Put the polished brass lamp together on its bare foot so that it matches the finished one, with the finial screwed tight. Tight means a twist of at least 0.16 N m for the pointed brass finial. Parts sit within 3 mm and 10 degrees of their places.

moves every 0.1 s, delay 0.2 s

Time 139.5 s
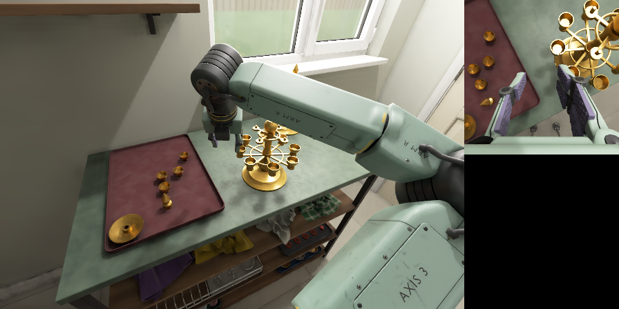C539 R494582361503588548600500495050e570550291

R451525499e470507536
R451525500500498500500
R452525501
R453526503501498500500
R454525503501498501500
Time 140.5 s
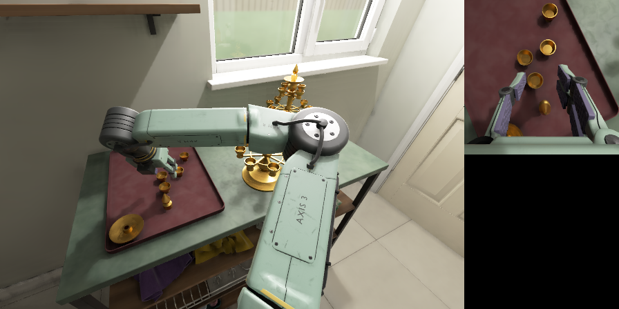C539 R446608362500588548600500501050e536554323

hold
hold
R500503501501499500497
R500506501501499500507
R500513501
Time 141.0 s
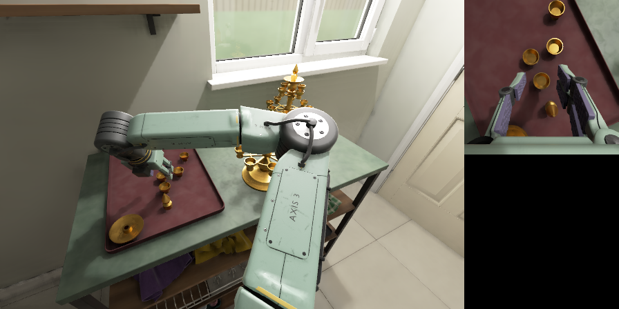C539 R444609362500588548600500501050e534554324

R500519500
R500523500
R500523500
R500523500
R500521500
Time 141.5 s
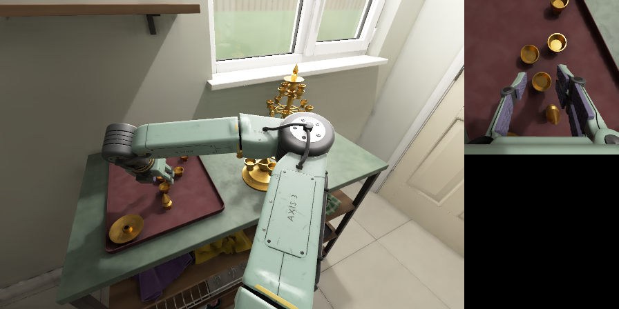C539 R444617362499588548600500502047e534558325

R500513499
hold
R500500500
hold
hold
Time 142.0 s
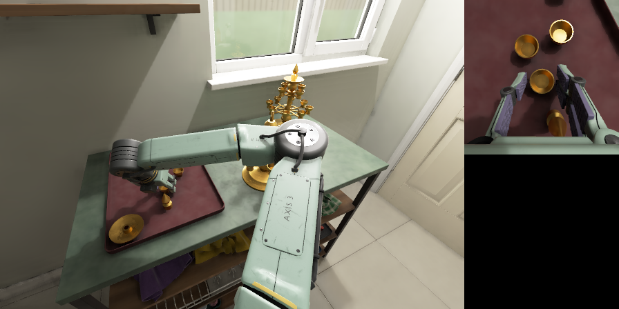C539 R444625362499587548600500502047e533561327

hold
R501500500500500500480
hold
R500500500
hold
hold
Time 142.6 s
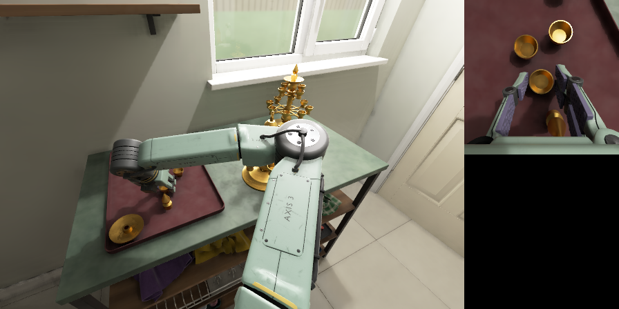C539 R444625363499588548600500502040e534561327

hold
R500494500
R500484500
R500472500
R500463500
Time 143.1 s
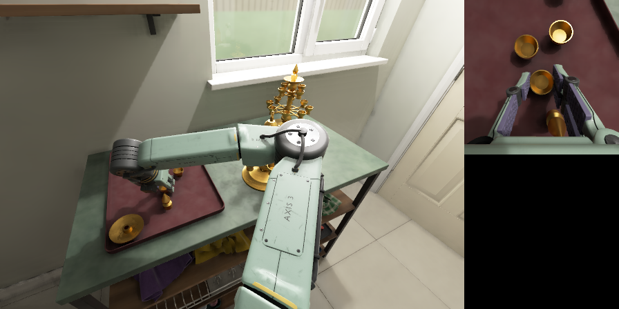C539 R444624362499588548600500502035e534561326

R500462500
R500470500
R500482500
hold
R500499500
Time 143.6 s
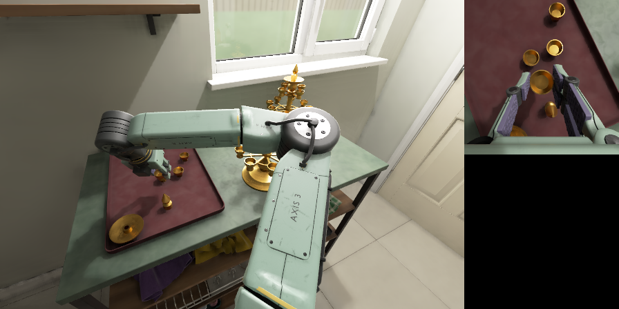C539 R444607362499588548600500502035e534553324

hold
hold
R510494507500501500500
R522488515500502500500
R532483523499503500500
R538481527500504500500
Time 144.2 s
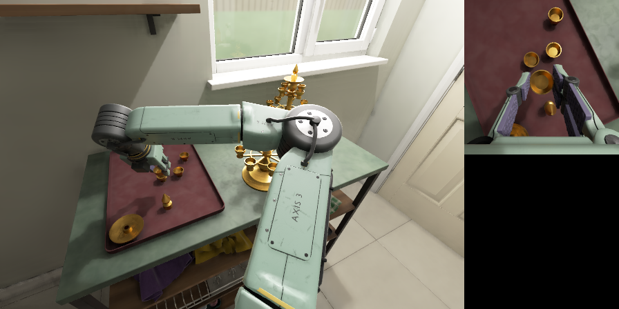C539 R445605363500587549600500501035e535552323

R541478529500504500500
R541478528500504500500e521502487
R541479528500504500500
R543479529500504500500
R542479527500504499500
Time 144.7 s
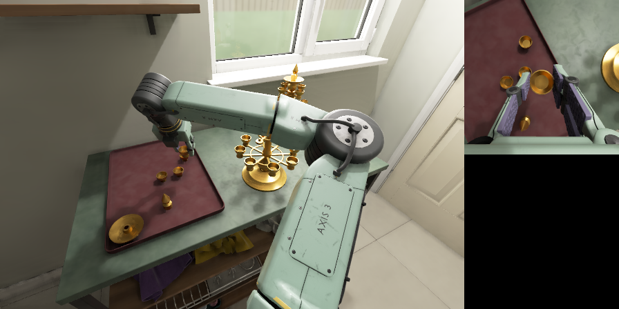C539 R467593379502588547600500494035e549552315

R544478527500505499500
R543480525500505500500
R545480525501505500500
R545481523501506499500
R546481522500506499500
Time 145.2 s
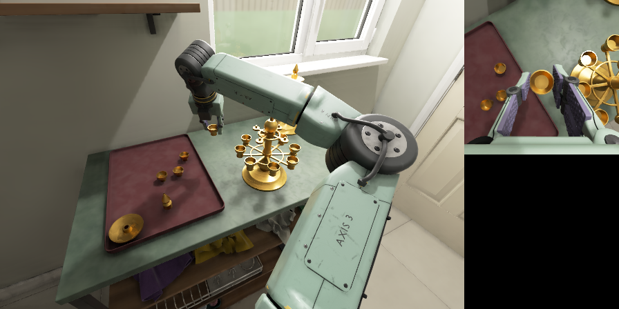C539 R488582391506588546599500487035e554551310

R547483519500507500500
R551485516501508500500
R551488510501509500500
R552491503501511499500
R550497491501513499500
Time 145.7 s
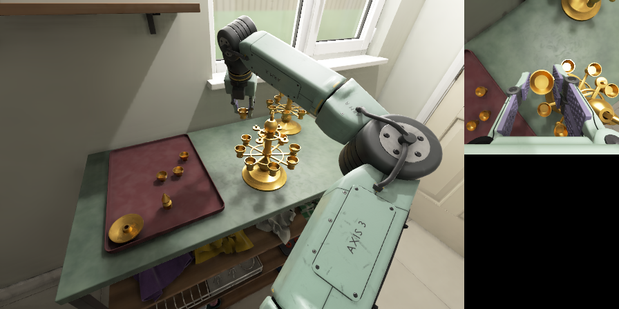C539 R513573402511588545597500475035e557549306

R546502481500515499500
R535506478500514500500e519503480
R522507480500510500500
R510506488500505500500
hold
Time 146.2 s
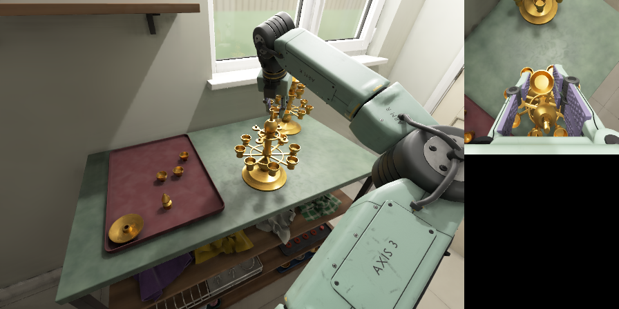C539 R539573396523588543588501452035e567549295

R500500500
hold
R500501500
R500506500
R500510501
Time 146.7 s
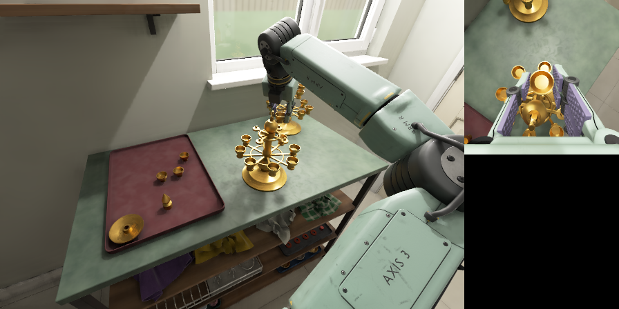C539 R541574394524588542586500450035e568549294

R501512501
R500512500
R500508500
hold
R500500500
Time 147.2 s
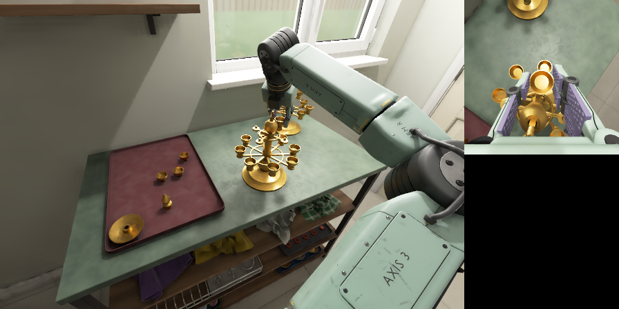C539 R541579394524588542586500450035e569551293

hold
R500500500500501500514
R500500500500501500512
R500500500500500500500
hold
